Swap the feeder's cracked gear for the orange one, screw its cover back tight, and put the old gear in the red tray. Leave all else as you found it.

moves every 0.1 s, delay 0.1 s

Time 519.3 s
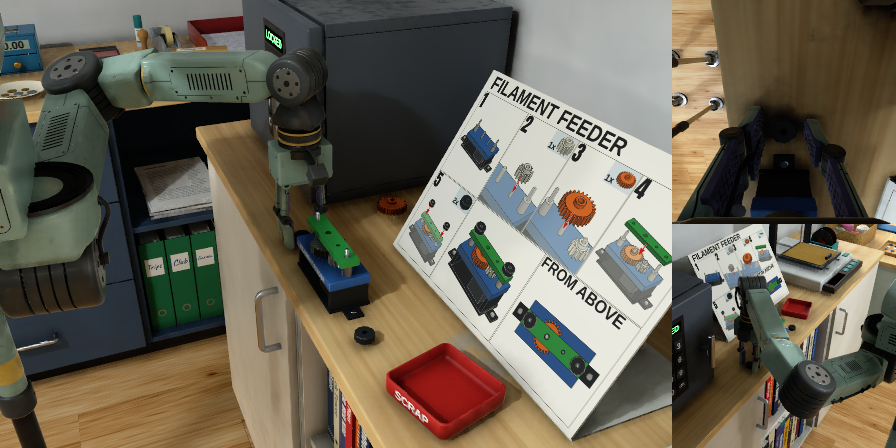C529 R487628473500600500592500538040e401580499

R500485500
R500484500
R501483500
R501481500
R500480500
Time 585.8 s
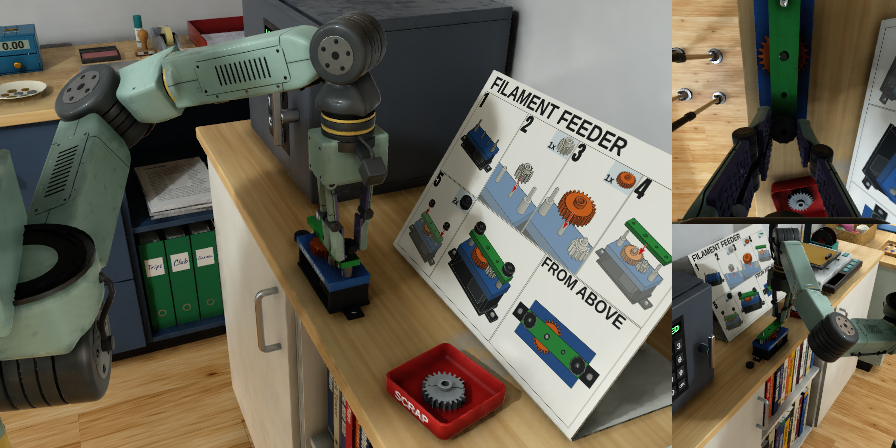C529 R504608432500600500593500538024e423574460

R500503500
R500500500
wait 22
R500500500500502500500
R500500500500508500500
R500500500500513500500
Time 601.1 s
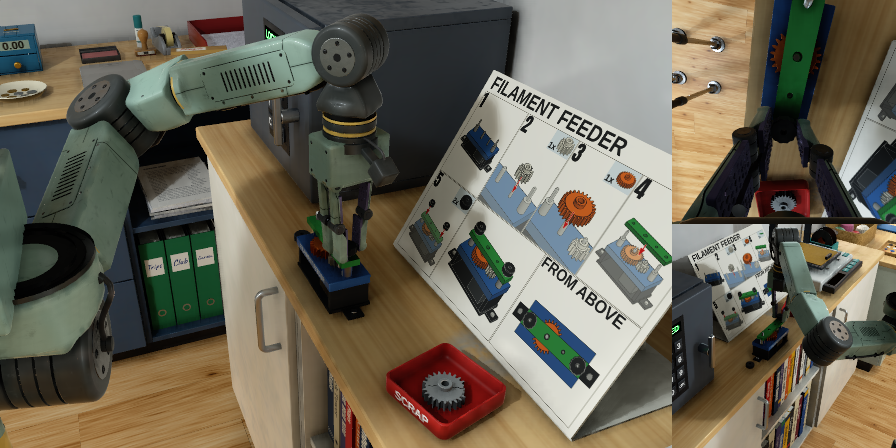C529 R504608432499600500585501553023e425578461

R500500500500532500500
R500500500500536500500
R500500500500537499500
R500500500500537500500
R500500500500537500500
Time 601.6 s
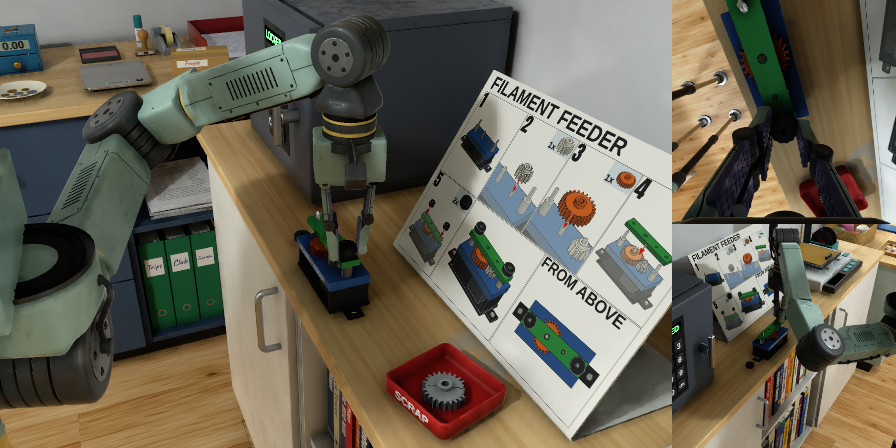C529 R504608432499600500600501502023e429585463

R500500500500536499500
R500500500500537500500
R500500500500538500500
R500500500500538499500
R500500500500537500500
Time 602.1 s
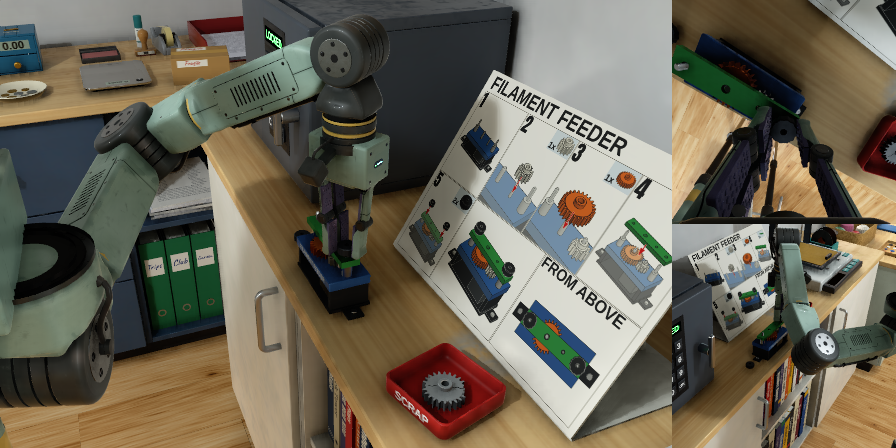C529 R504608432499600501577501436023e432589464

R500500500500537500500
R500500500499537500500
R500500500499537500500
R500500500500531500500
R500500500500517500500
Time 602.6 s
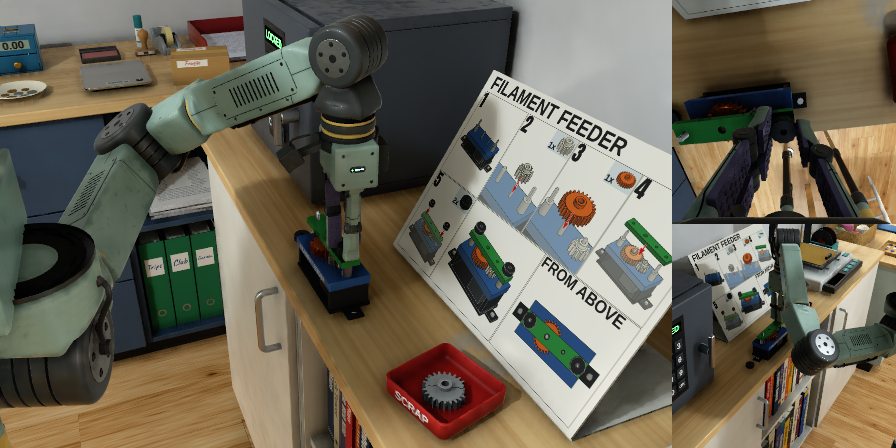C529 R504608432500600501519501402023e432589464

hold
hold
R500500500500500500514
hold
hold
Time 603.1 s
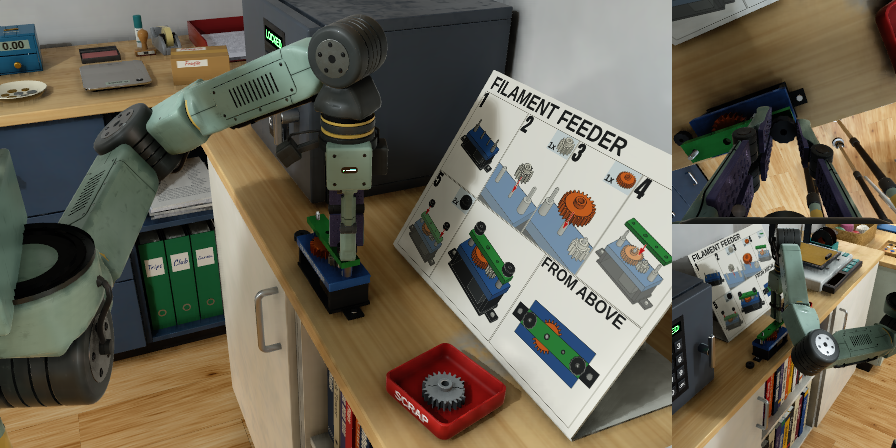C529 R504608432500600501504501400024e431589464

hold
hold
hold
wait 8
R500500500500495500500
R500500500500483500500
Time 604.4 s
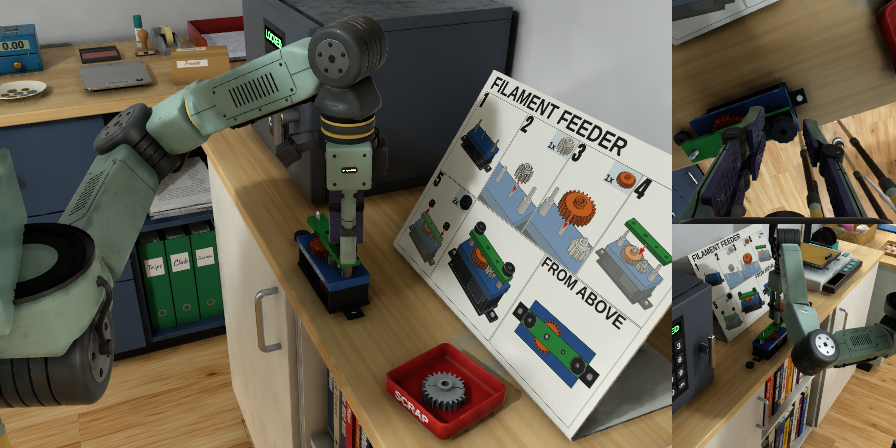C529 R504608432500600501504501400038e431589464

R500500500500474500500
R500500500500470500500
R500500501500469500500
R500500501500468500500
R499499500500470500500
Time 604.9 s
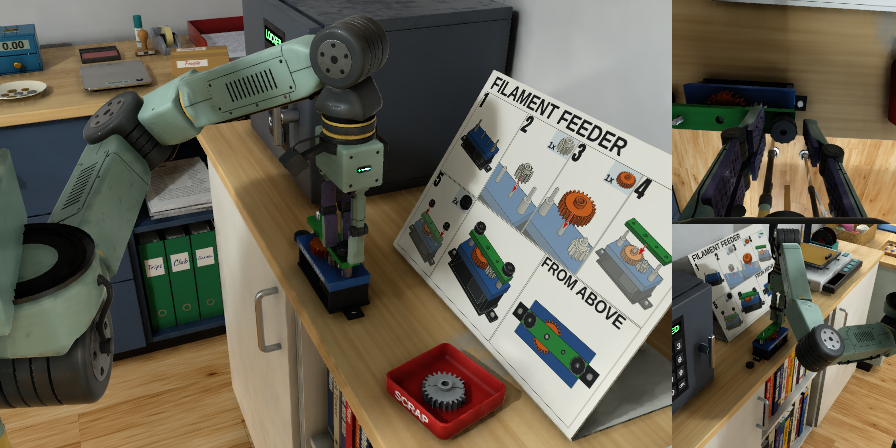C529 R504608432499600501548501412038e429584463

R499500500500470500500
R500500500500469500500
R500500500500474499500
R500500500500486499500
R500500500
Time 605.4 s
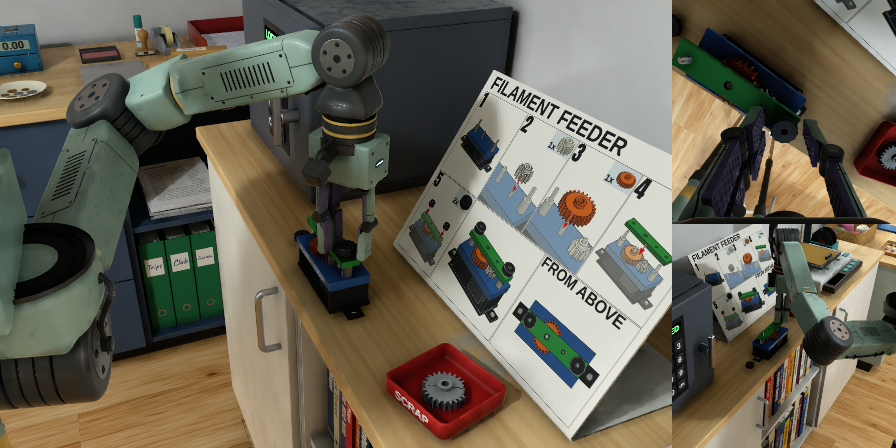C529 R504608432499600501587501450038e425577461

hold
hold
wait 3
R500500500500500500462
hold
hold
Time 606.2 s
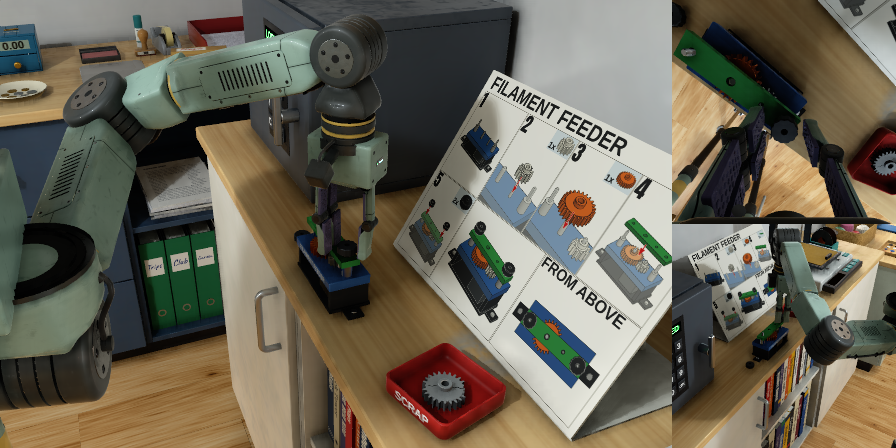C529 R504608432500600501589501454036e425577461

hold
hold
hold
hold
hold
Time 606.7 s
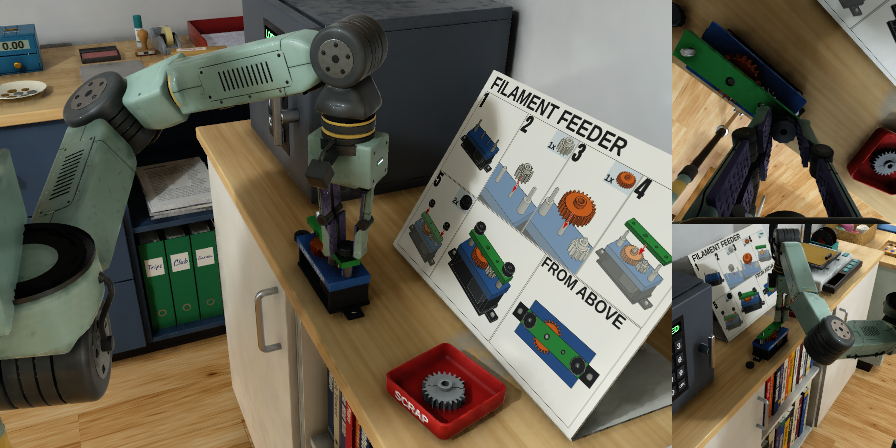C529 R504608432500600501589501454024e425577461

hold
hold
hold
hold
hold
R500500500
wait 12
R500500500500505500500
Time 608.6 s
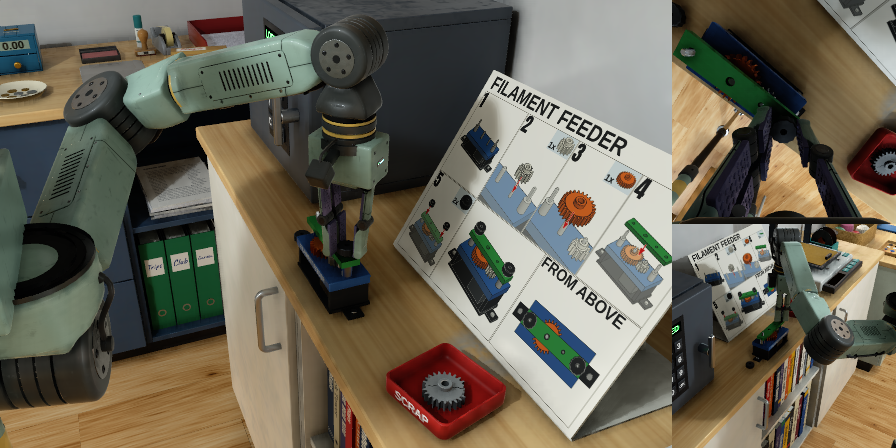C529 R504608432499600501589501454023e425577461

R500500500500517500500
R500500500499527500500
R500500500499530500500
R500500500500531500500
R500500500500531500500
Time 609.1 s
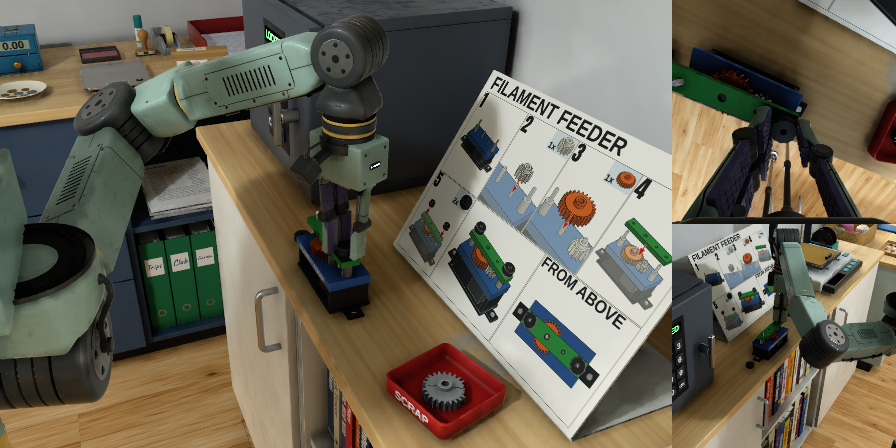C529 R504608432499600501568501427023e427582463

R500500500500531500500
R500500500500531500500
R500500500500531500500
R500500500500526500500
R500500500500514500500
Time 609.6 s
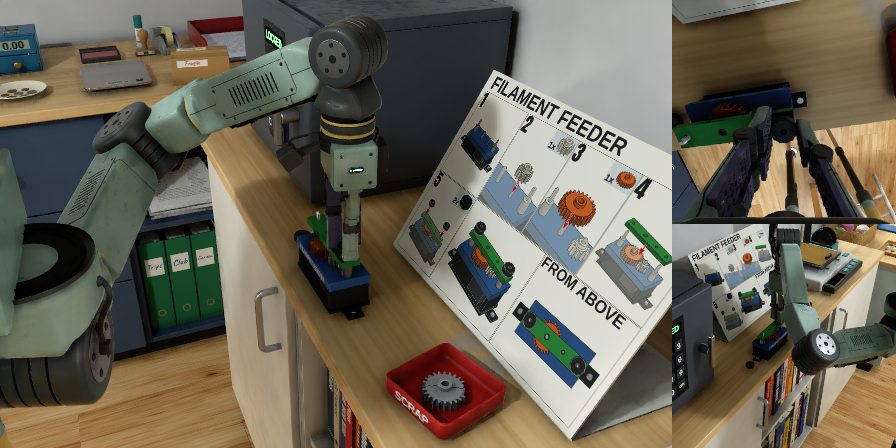C529 R504608432500600501516501401023e431589464

hold
hold
R500500500500500500514
hold
hold
